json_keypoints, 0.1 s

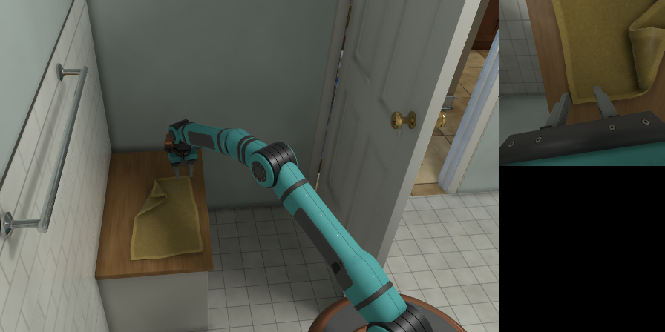R 616 -913 476, -1 0 -100, 98 21 -1, 46. Camera 625 625 1784, -14 -76 -63, -99 14 5
{"arm": {"points": [616.9, -912.6, 596.4, 584.0, -919.5, 476.6, 648.2, -905.9, 476.2]}}

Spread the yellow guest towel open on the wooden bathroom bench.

{"arm": {"points": [651.1, -896.7, 622.7, 617.9, -902.2, 502.9, 682.7, -891.4, 502.5]}}
